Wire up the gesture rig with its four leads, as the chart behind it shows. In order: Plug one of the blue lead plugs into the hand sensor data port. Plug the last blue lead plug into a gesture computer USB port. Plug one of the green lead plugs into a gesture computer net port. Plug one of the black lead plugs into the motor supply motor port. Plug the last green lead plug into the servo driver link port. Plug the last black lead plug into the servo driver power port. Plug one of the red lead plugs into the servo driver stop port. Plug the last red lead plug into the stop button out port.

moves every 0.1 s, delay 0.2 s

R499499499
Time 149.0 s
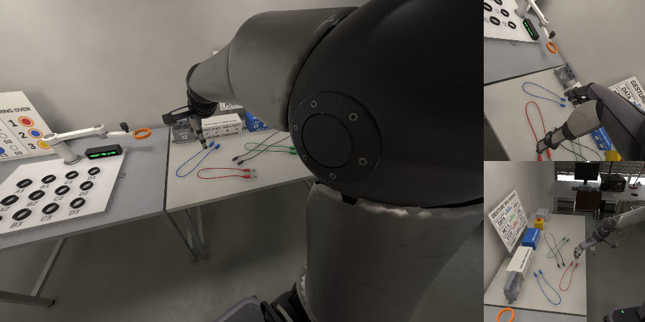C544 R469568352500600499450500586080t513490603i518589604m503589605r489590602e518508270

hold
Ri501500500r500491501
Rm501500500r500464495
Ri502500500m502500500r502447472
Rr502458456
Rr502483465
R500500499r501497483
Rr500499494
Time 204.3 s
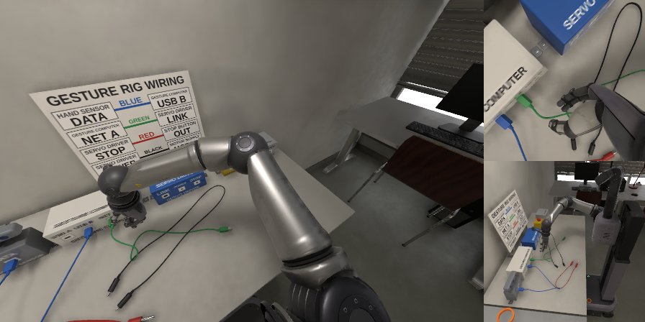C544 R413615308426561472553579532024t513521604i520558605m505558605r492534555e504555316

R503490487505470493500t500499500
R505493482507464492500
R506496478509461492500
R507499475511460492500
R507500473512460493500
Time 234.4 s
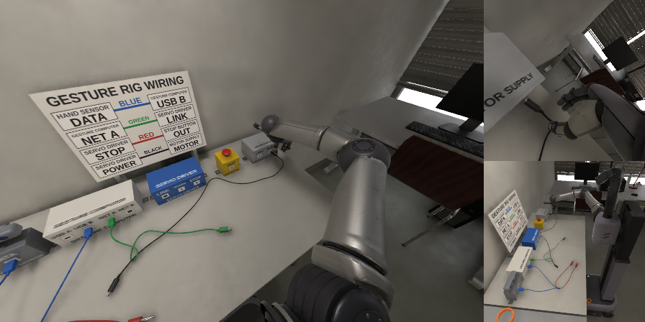C544 R546616391497600505586500551029t512518604i520560606m506560605r491534555e568558313

hold
hold
hold
hold
R499499499
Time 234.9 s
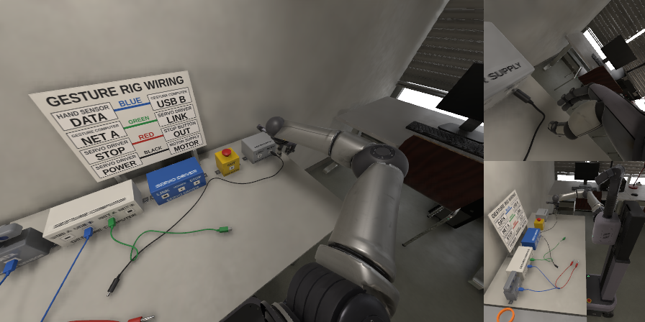C544 R548615387497600505586500551029t512518604i520560606m506560605r491534555e572559310

hold
R499498498
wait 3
R495502510t501501500i500499500
R490505521m500499500
R484508530
R480512532
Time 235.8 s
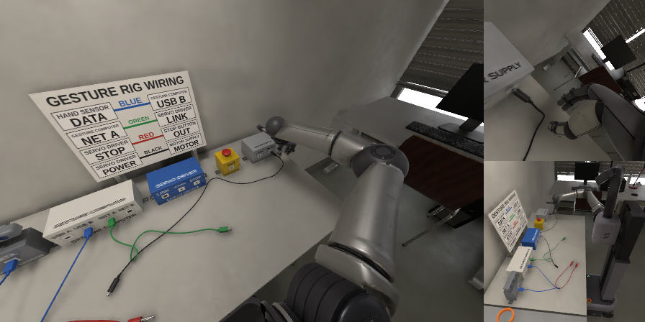C544 R548615387497600505586501551029t512518604i520560606m506560605r491534555e571559311

R482515527
R486517520
R492518511
R497517505
R499515501
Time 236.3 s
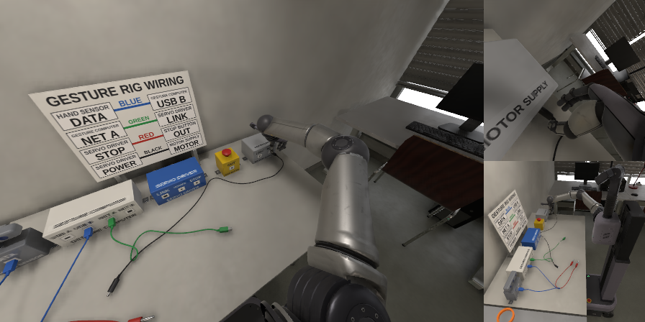C544 R542620399497600504586501551027t513519604i520559606m506559605r491534555e557560319

R499511500
R499506499
hold
R500500499
Rt500504500i500495500m500497500
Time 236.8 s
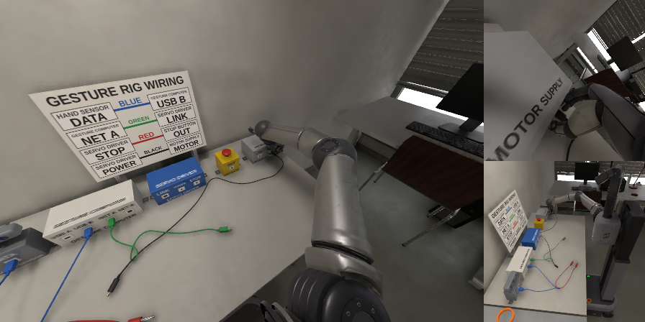C544 R541627400497600504586501551027t513519604i520559606m506559605r491534555e554562320

Rt500505500m500496500
Rm500496500
Rt500507498i500496499m500497499
Rt500502500i500496500m500498500
Rt500503500i500495500m500496500
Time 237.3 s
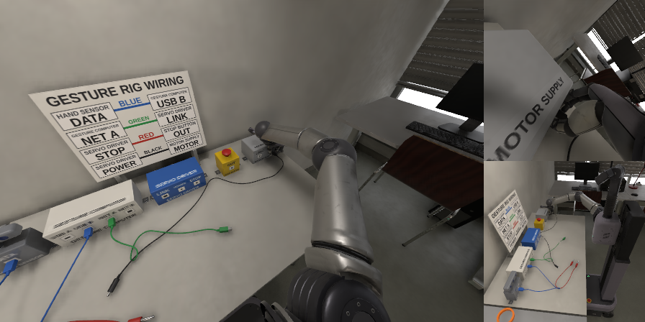C544 R541627400497600505586500551019t513523604i520554606m506555605r491534555e554562320

Ri500496500m500497501
Rt500503501i500494500m500496501
Rt500504499i499497499m500498499
R498499499t501516494i498492496m499493496r500500498
R496499500t503527487i497487493m499489493
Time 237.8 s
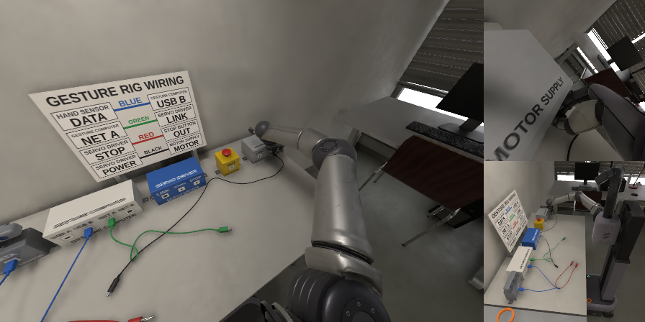C544 R541627400497600505586500551012t513526605i520549606m506551606r491534555e554562320

R496499501t504529485i497485493m499487493r500500498
R495498503t504529486i497484493r500500498
R494498503t505528486m499487494r500500498
R494498502r500500498
R495499502i501483493r500500498
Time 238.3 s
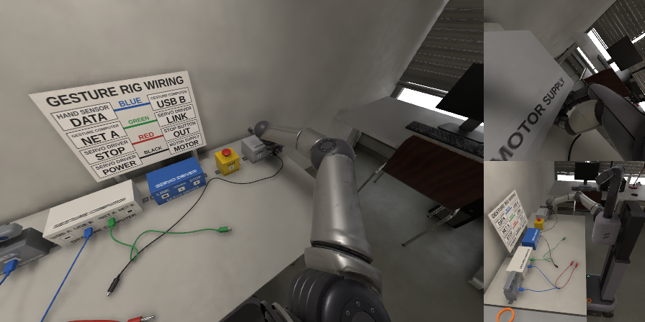C544 R540627401497600504586500551007t511529603i517549605m505550604r491534553e553563321

R496500503
R497501504r500501498
R496500504
R496498504
R495497504t508528486i493486494r500501498
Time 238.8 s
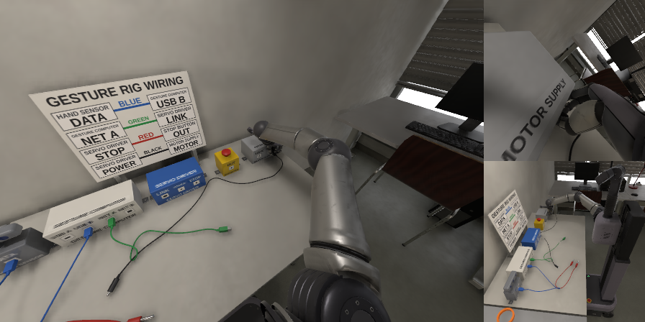C544 R540627402497600504586500551007t510529603i524547605m504550604r491534550e551563321

R494496504
R494495502
R493496501
R492496501t510529485i494485492
R492498501
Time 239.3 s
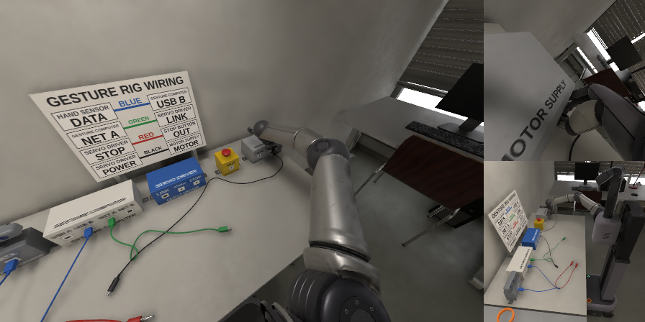C544 R540627402497600504586500551007t510529603i523547605m504550604r491536547e551563322

R492499502i493484492
R492498503
R495498503
Rt511528486i502483493
hold
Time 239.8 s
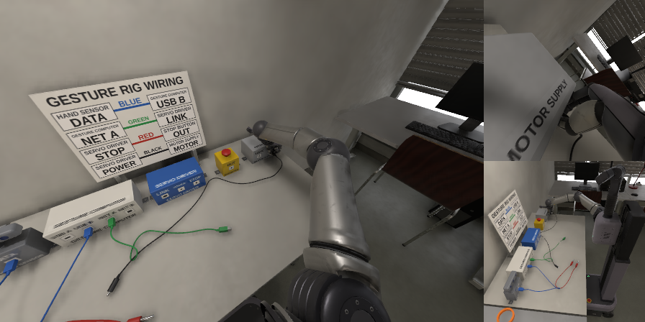C544 R539627402497600504586500551007t510529603i515549605m504549604r491536547e551563322

hold
Ri494482492
hold
hold
R494498502i492483491
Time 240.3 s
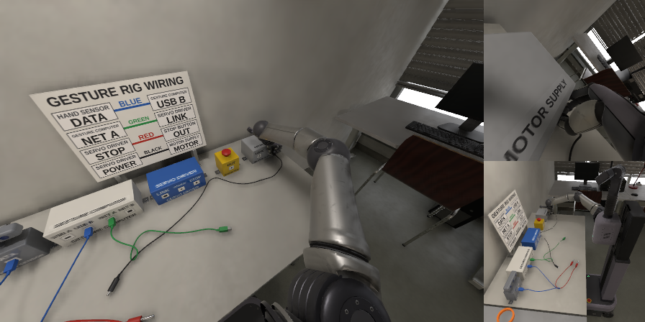C544 R539627402497600504586500551007t512529604i524547605m504549604r491536547e551563322

R493498501
R492498501t509530485i493482491
R492499501
R491499501
R491500501t510529485i498482492
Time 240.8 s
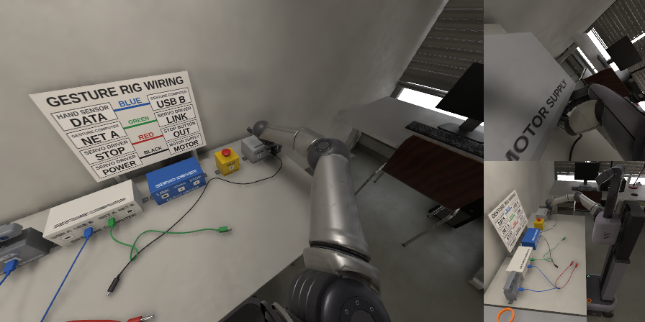C544 R539627402497600504586500551007t511529604i519548605m504549604r491536547e551563321

R492500502
R492500503
R493499504
R494498504
hold
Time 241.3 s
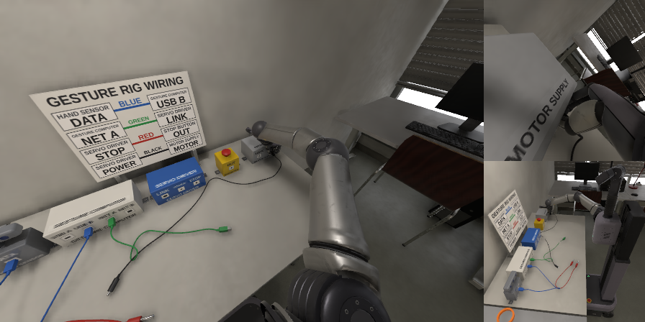C544 R538627402497600504586500551006t512530603i517549606m504549604r491536547e550563322

R493498503
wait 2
R495498502t509533481i499478489m501486492
R496498502t509534480m500485492
R498498501t509534479i498477488
R497497501t507527487i497482492m496488494
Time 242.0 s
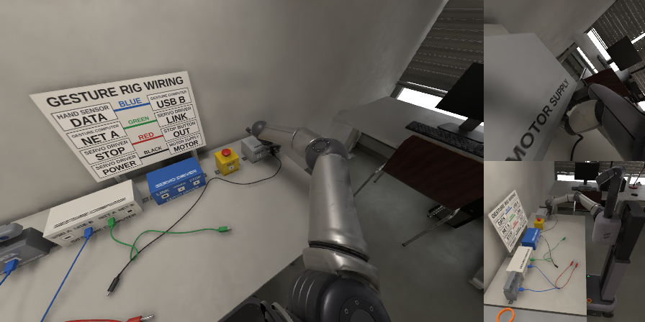C544 R538627402497600504586500551006t512530603i519549605m509548604r491536547e550563322

R497497501t502510497i498494498m498496498
Rt499500500i499501500m499501500
Rt500498500i499502500m501502500
Rt501497500i499503500m501503500
R498498499t501497499i499503499m501503499
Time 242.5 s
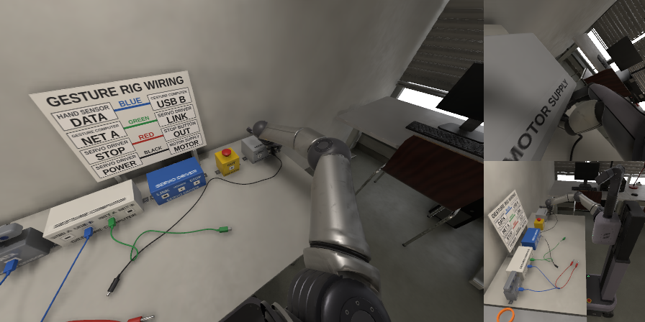C544 R539627401497600504586500551010t511528604i519551606m508550605r491536547e551563321

Rt500492500i500510499m499509500r500499504
Ri501510499
Rt500495501i501509500m498505501r500499505
Ri501505500r500499504
Ri501503500r500499504
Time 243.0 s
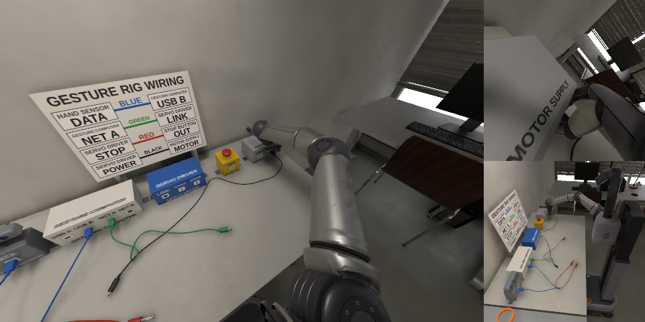C544 R539627401497600505586500551028t512520604i519561605m507560605r491535551e552563321

R500496498i501501500m499500500
R501492497i501500500
R502486495i501498500
R504481491i500497500
R510475481i499497500
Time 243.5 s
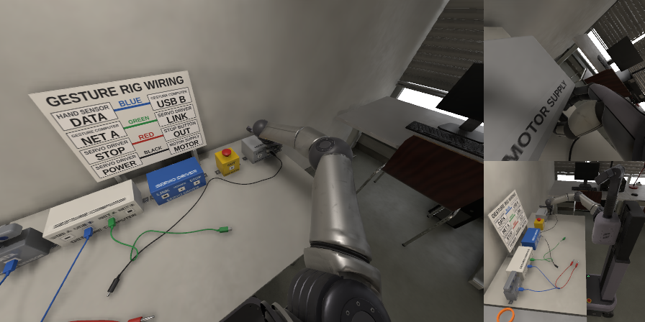C544 R539625401497600505586500551031t512519604i521564605m505560605r492534555e553562320

R518471470e541491481
R522473462
R522479461i500499500
R515488471
R507494484
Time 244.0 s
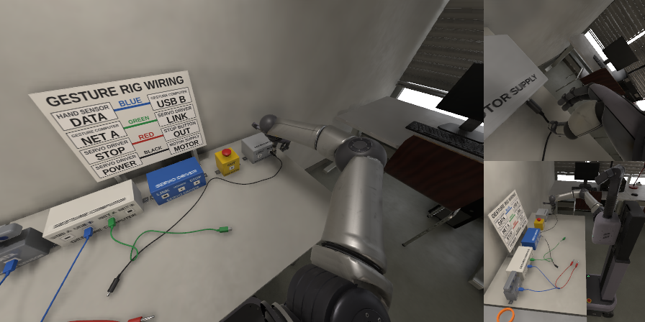C544 R546615390497600505586500551029t512519604i520561605m505560605r492534555e568558313

hold
hold
hold
R494503509i500501500
R489507518t501505499i500498500m500497499
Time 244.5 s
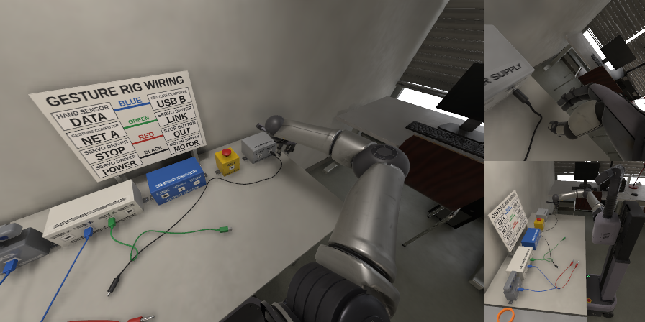C544 R548613386497600505586500551029t512519604i520560605m505560605r492534555e572559310

R483512527t501501500i500499500m500499500
R481516530t501507499i500497500m500497499
R483517527t500498500i500500501m500500501
R487518521
R492517512i500501500
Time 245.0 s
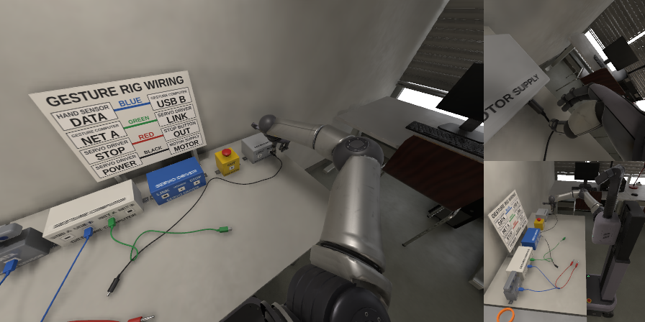C544 R542619396497600504586501551022t513523604i520558605m505558605r492534555e560559317

R496517505
R498515501
R499512500
hold
hold
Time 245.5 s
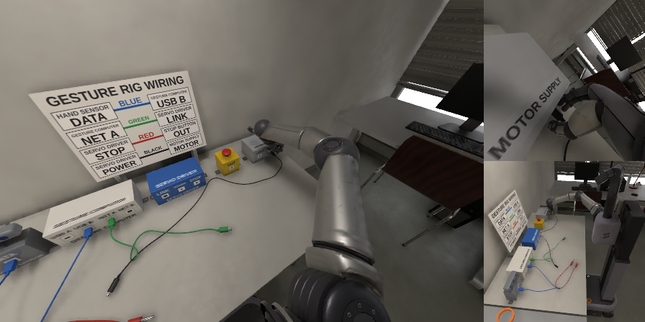C544 R540626399497600504586500551027t512519604i520559605m505559606r492534555e555562320

hold
R500499499t500503501i500496500m500495500
Rt500504501i500495500
Rt500504500
Rt500504499m500497499
Rt501511497i499495499m500493498r500500498
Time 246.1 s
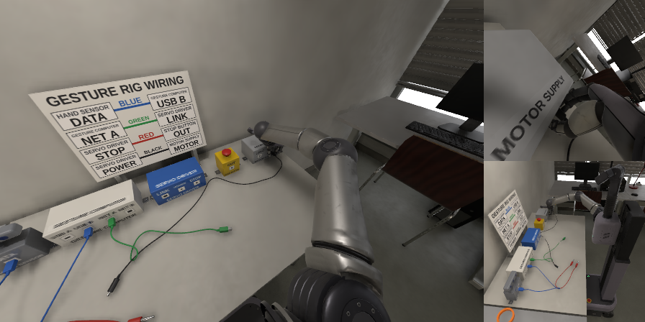C544 R540627400497600505586500551022t513521605i520556605m505555606r492534555e554562320

Rt500504500i500495500m500494500r500500501
Ri500496500m500498500r500500501
Rt500502500i500499500m500498499r500500501
Rt502515494i499494497m499493496r500500498
Rt503525488i498489495m499488493
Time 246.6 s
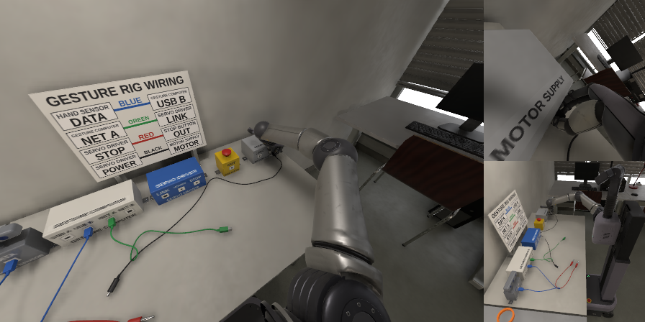C544 R540627400497600505586500551011t513527604i520551606m506550606r492534555e554562320

R499499499t503526487i498488495m499487493r500500497
R498499500t503526488i498487495m499486493
R496499502t503525488r500500498
R495500503r500500498
R494500504i498487495r500500498
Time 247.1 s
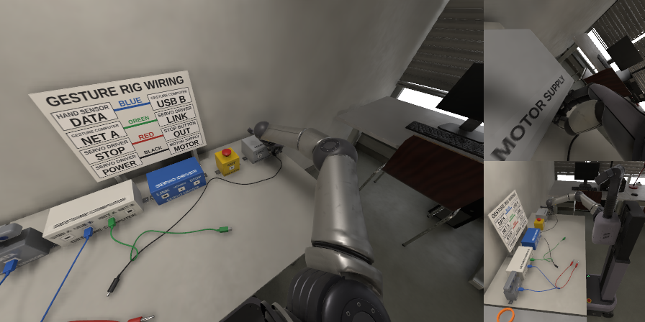C544 R540627400497600504586500551007t513530603i519550605m505549604r492534552e554562320

R493501505
R493501506r500501498
R492500506
R491498507
R493498506t506525488r500501498
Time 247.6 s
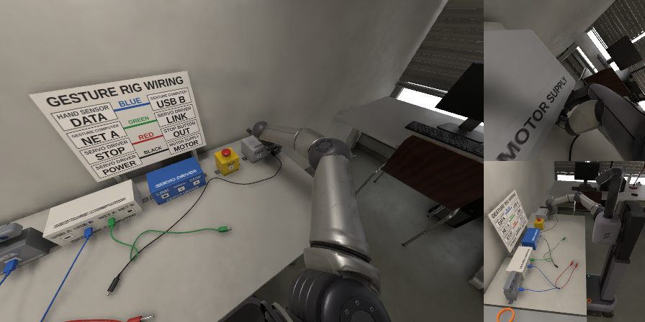C544 R539628401497600504586500551007t511530603i519550605m504550605r492534549e551563322

hold
R493498504
hold
R495497501
R498497499
R501497498
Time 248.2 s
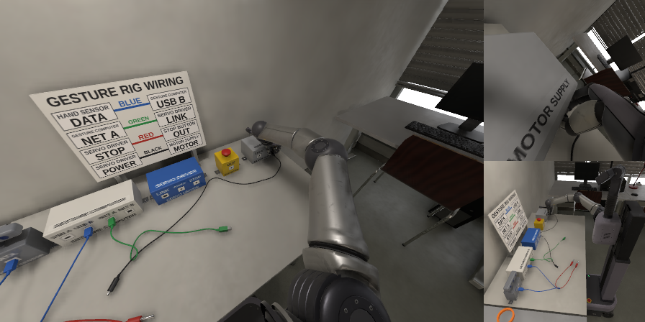C544 R538628402497600504586500551007t510530603i519550605m504550605r491535547e550564322

R503497497
hold
R502497498
hold
hold
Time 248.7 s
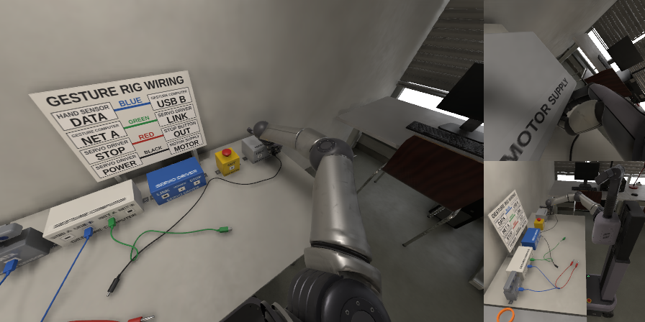C544 R539627401497600504586501551007t512530603i519550605m504550605r491535547e553563321

R500497500t506529485i498484493m500483491r500501500
R499497501t505525488i498487495m500486493
Rt502509497i499496499m501495498r500499500
Rt500499500i500501500m501501500r500499500
R499498500t500498500i500503500m499503500
